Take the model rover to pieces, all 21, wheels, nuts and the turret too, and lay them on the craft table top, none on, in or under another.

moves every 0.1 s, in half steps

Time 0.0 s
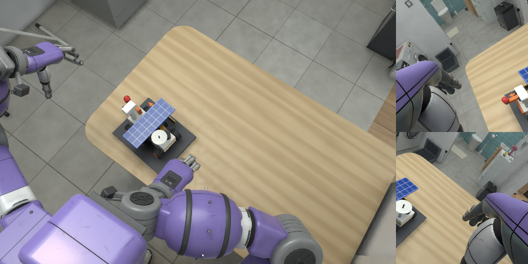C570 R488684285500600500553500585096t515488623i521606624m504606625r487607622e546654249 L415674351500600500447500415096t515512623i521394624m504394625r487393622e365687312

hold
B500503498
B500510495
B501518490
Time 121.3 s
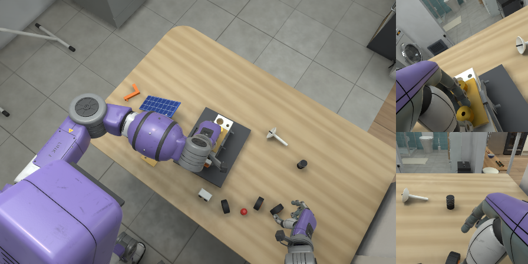C570 R571743274471586542582500557038t515511625i515583626m506543574r490540566e552678170 L513735326501600500465501406017t513470624i524437626m506438624r490458556e432684328

L498500501500568503500t501501500i500498500m500498500e449486521
L498502501500600503500t501501500i500498500m500497500
L498500501498610501500t500502500i500497500m500497500
L500500500497606500500t500507500i500493500m500493500r500501503e443482516
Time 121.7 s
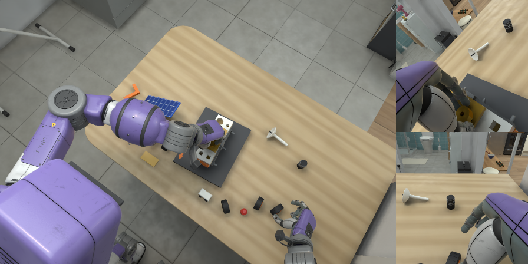C570 R571743274471586542582500557038t515511625i515583626m506543574r490540566e552678170 L513735326499600500411499454024t514473624i524433626m506434624r490458556e420682333

L500500503497596500500r500501505e464474511
L500498503499586498500m500495501r500501506
L500498503499582498500t501501500r500501506
L501498502499582498500
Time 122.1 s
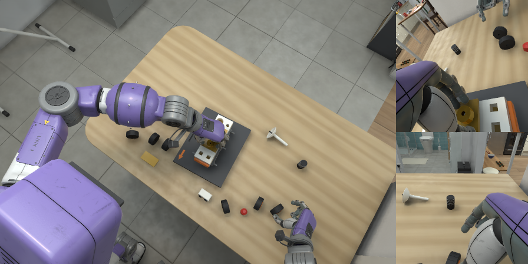C570 R571743274471586542582500557038t515511625i515583626m506543574r490540566e552678170 L513735327499600501400499509035t514478624i524428626m506428625r490460563e415679334

L503500500498584501500r500500503
L502500499498592501500
L502500499497600500500
L500502500499604498500
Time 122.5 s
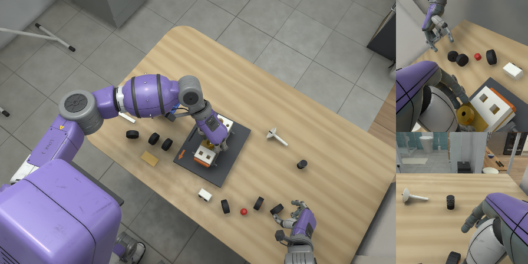C570 R571743274471586542582500557038t515511625i515583626m506543574r490540566e552678170 L513735327500600500434500575035t515478624i524428626m506428625r490460566e426684331

L502502499500604500500t500499500i500503500m501502500
L500500497501572502500t500493500i500508500m501507500
L500498497501528502500t500489500i500513500m500512500
Lt500489500i500506500m500511500
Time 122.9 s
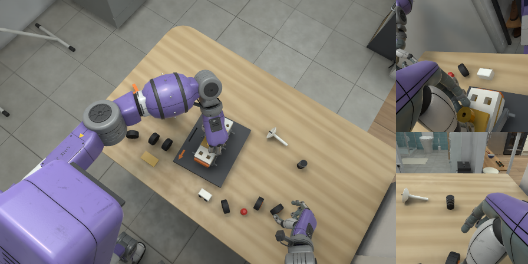C570 R571743274470586542582500557038t515511625i515583626m506543574r490540566e552678170 L513735326500600499470501595022t515473624i524435626m507435626r490460566e443684323

L500500503501498502500t500499500i500506500m500506500
L501502502501496502500t501497499i499504499m500501499
L500502500503492500500t501492498i499507498m500503498r500500498
L498502501502460499500t501489497m499503498r500500497
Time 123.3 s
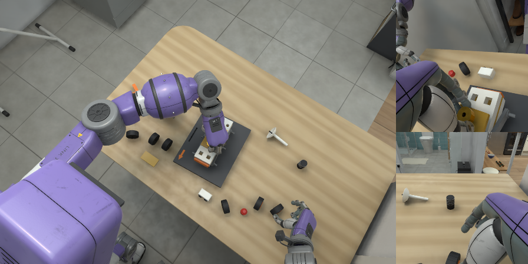C570 R571743274470586542582500557038t515511625i515583626m506543574r490540566e552678170 L513735326500600501464499593017t515471625i524439626m507439625r490460565e442684324

L500500503500418500500t501488497i499507498m500505498e405508545
L500500503500398500500t502487496i499508497r500500497
L498500501499398498500t503486496i498510497m500506498r500500497
L499500498500402497500t503485496e426478523
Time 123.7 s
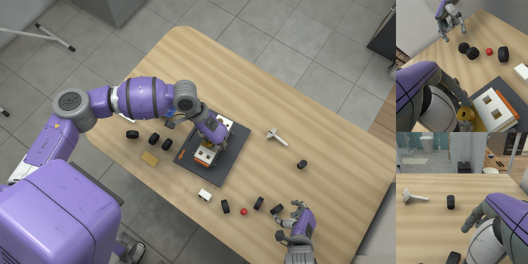C570 R571743274470586542582500557038t515511625i515583626m506543574r490540566e552678170 L513735327499600501412499547016t514470624i525439626m507439625r490460561e422684332

L499500498500408497500r500500497
L499500498499412498500t504485496e469492507
L499502498499412498500r500499497e486516500
L500500500500410500500
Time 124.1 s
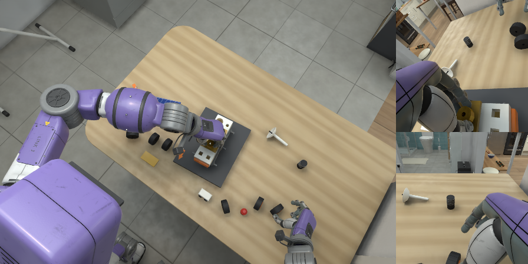C570 R571743274471586542582500557038t515511625i515583626m506543574r490540566e552678170 L513735326499600500401499483016t514470624i524439626m506439625r490459558e415682334

L502500499500402500500
L502500499502392499500i498510497r500499499
L502500499502388499500
L502500499503386500500t504486496r500499499e587512471
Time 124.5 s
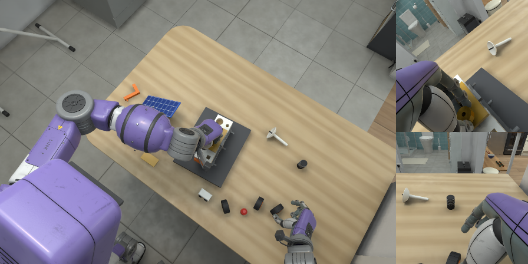C570 R571743274471586542582500557038t515511625i515583626m506543574r490540566e552678170 L513735326500600499442499418016t514470624i524439626m506439625r490458556e424686331

L502500499503418500500t502493499i499505499m500503499
L502500499503464500500t500501500i500499500m500499500r500501501
L500500500501520502500r500501501
L500502500501572502500t501501500i500498500m500498500
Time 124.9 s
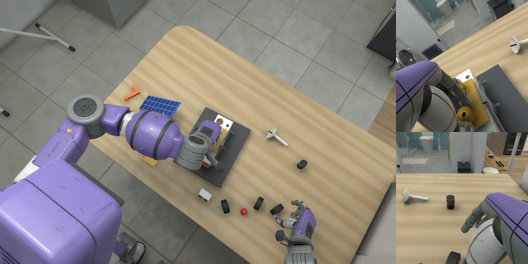C570 R571743274470586542582500557038t515511625i515583626m506543574r490540566e552678170 L513735326500600500452500412019t514472624i525437626m506438625r490459557e431686329

L500502500500604500500t500502500i500498500m500498500e422486528
L500500500498612501500t500503500i500497500m500496500
L500498500498606501500t500509500i500491500m500490500r500501504e446478516
L498498501499596498500t501506500m500492500r500501506e464476511
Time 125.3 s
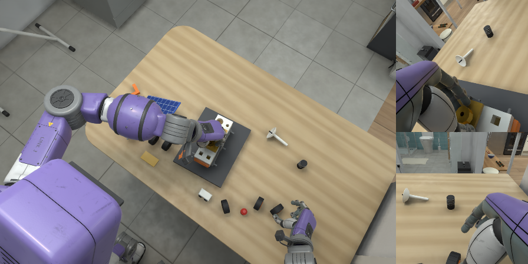C570 R571743274470586542582500557038t515511625i515583626m506543574r490540566e552678170 L513735326498600501404498473032t514478625i525431626m506431625r490459559e417683333

L500498503498588497500t501503500i499495499r500501506
L502498503499584498500r500500505
L503500500499584498500
L503500500497586500500
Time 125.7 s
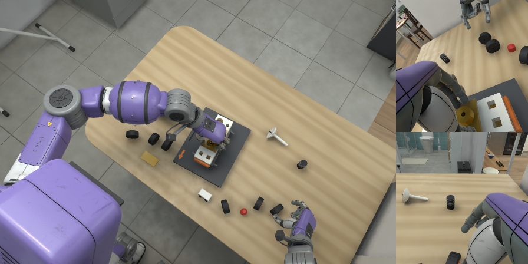C570 R571743274471586542582500557038t515511625i515583626m506543574r490540566e552678170 L513735326499600500406499535036t515479625i524428625m506428625r490460565e417683333

L501500502498592501500r500500501
L500500500500598500500
L500500500500604500500
L502500499500600500500
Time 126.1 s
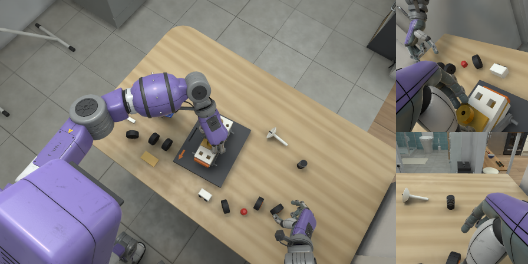C570 R571743274471586542582500557038t515511625i515583626m506543574r490540566e552678170 L513735327500600500453500588036t515479625i524428625m506428625r490460566e433686328

L500498497500564500500
hold
hold
hold
